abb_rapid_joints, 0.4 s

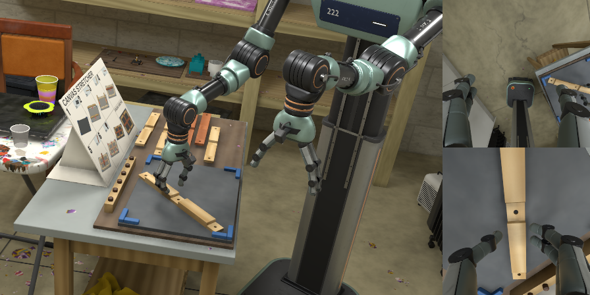R joints 15 8 61 8 -77 8, 486 -310 67, 0 0 -100, 98 -21 0, 44, tips 0 -31 146, 12 29 146, -12 30 146. L joints 51 -16 52 -10 -104 100, 639 93 339, 0 0 -100, 0 -100 0, 126, tips 0 75 145, 12 -74 147, -12 -74 147. Torso joints 932. Base. Camera 1587 484 891, -77 -45 -45, -56 82 13
T_ROB_R: MoveAbsJ [15.5,8.3,61.1,8.3,-76.9,8.3], vmax, fine, tool0;
T_ROB_R: g_MoveTo 43.7;
T_ROB_R: Set_thumb [0.0,-31.2,145.8];
T_ROB_R: Set_index [11.5,29.3,146.1];
T_ROB_R: Set_middle [-11.5,30.0,146.2];
T_ROB_L: MoveAbsJ [50.6,-15.6,52.3,-10.2,-103.8,99.8], vmax, fine, tool0;
T_ROB_L: g_MoveTo 126.1;
T_ROB_L: Set_thumb [0.0,75.1,145.4];
T_ROB_L: Set_index [11.5,-74.1,146.5];
T_ROB_L: Set_middle [-11.5,-74.1,146.5];
Set_torso [932.2];
Set_base [0.0,0.0,0.0];

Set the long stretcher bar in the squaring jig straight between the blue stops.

T_ROB_R: MoveAbsJ [17.4,7.8,54.3,8.0,-72.0,7.6], vmax, fine, tool0;
T_ROB_R: g_MoveTo 20.9;
T_ROB_R: Set_thumb [0.0,-18.2,145.8];
T_ROB_R: Set_index [11.5,18.2,146.7];
T_ROB_R: Set_middle [-11.5,18.3,146.8];
T_ROB_L: MoveAbsJ [50.6,-15.6,52.4,-10.2,-103.8,99.7], vmax, fine, tool0;
Set_base [-0.1,0.0,0.0];
